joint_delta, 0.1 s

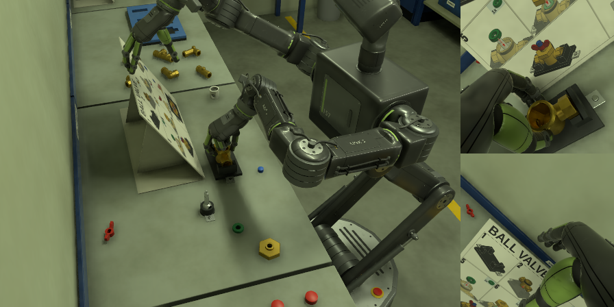R joints 120 30 -74 68 -100 99 -143, 560 -187 333, 0 0 -100, 100 0 0, 96, tips 15 -12 123, 21 106 124, 4 106 125, -13 107 122, -28 104 102. L joints 98 3 -88 106 62 -92 92, 412 -106 58, 0 0 -100, -98 18 0, 36, tips 15 -20 124, 24 -72 126, 6 -71 125, -10 -42 56, -22 -41 51. Torso joints 305. Base. Camera 823 824 928, -32 -68 -66, -90 43 -1

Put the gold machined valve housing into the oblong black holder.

R500500500501500500500500 L497500498501497501502485t502474493i498514497m500512496r500500500l501501500
